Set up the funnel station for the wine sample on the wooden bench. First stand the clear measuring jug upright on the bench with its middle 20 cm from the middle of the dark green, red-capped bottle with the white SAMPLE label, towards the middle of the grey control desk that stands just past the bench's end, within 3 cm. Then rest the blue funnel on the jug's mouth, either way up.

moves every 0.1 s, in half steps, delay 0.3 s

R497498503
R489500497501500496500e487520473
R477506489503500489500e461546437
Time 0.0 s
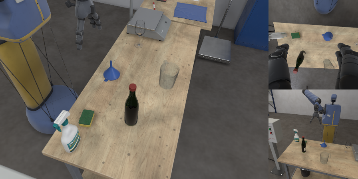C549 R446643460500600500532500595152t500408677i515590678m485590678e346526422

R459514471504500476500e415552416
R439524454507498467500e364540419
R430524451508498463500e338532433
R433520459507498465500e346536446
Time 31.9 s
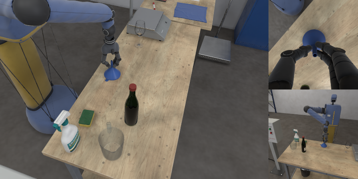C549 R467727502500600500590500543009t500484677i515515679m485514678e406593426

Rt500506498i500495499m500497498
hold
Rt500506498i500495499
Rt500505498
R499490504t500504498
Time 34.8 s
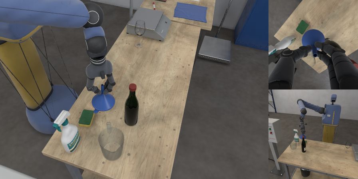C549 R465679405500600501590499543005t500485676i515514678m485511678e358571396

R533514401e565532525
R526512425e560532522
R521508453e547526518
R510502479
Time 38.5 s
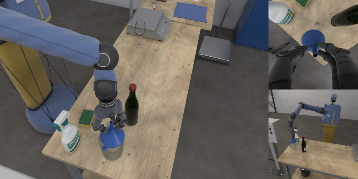C549 R478691363502600502590498543030t500473677i515526678m485525678e373582400

hold
R497494503t500498500i500501500m500502500
R499484504
R497466506t500496500i500503500m500504500
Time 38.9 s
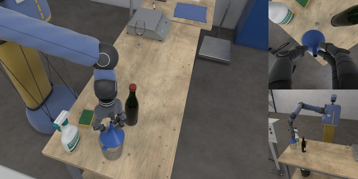C549 R478691364502600502590498543030t500473677i515526678m485525678e373582400

R497440506t500495500i500505500m500505500
R496418507t500497500i500504500m500503500
R490404513t500491500i500509500m500509500e507460521
R482400518t500497500i500504500m500503500e496454518
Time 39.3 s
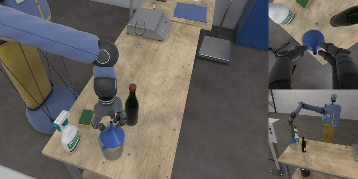C549 R478686364502600502590497543035t500470677i515528678m485528678e373581401

R466408531t500490500i500510500m500510500e476454504
R454424541t500497500i500503500m500503500e460462495
R454444538t500490500i500510500m500510500
R465462530
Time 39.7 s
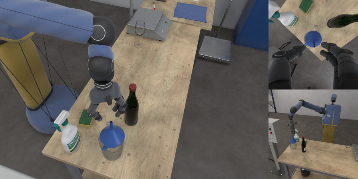C549 R476670366502600502590497544049t500464677i515535678m485535678e370571403

R483480517
R496492510
R500498506501500501500
hold
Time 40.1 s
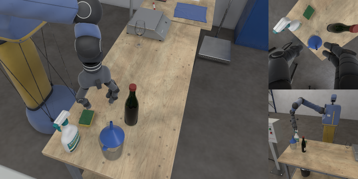C549 R467657373503600501590497543067t500454677i515544678m485544678e359563400

hold
hold
hold
hold
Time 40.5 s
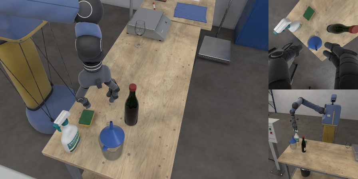C549 R467657373502600502590497543070t500453677i515545678m485545678e359563400

hold
hold
hold
hold
hold
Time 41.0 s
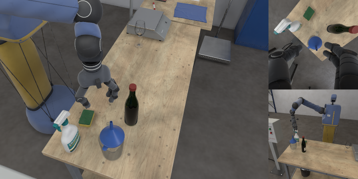C549 R467657373502600502590497543070t500453677i515545678m485545678e359563400

hold
hold
hold
hold
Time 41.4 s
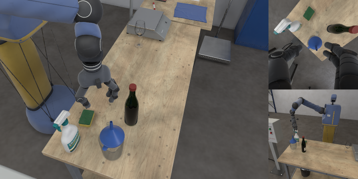C549 R467657373502600502590497543070t500453677i515545678m485545678e359563400

hold
hold
hold
hold
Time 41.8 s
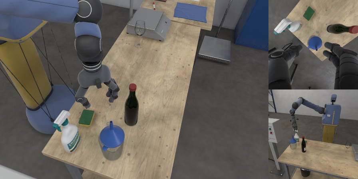C549 R467657373502600502590497543070t500453677i515545678m485545678e359563400

done
